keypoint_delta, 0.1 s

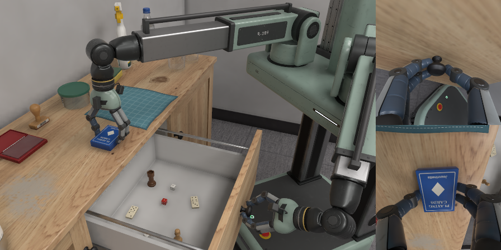R -238 540 782, -3 100 -8, 93 0 -37, 60, tips 0 -39 145, 12 38 146, -12 38 146. L 167 704 636, -71 43 56, 33 -50 80, 20, tips 0 19 144, 12 -19 146, -12 -19 146. Camera 788, -1 55 84, 100 1 0

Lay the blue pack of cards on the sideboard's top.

R500506500514501494487501505t500521496i500482497m500482497 L504499498493507487503492510t500470484i500524489m500524490
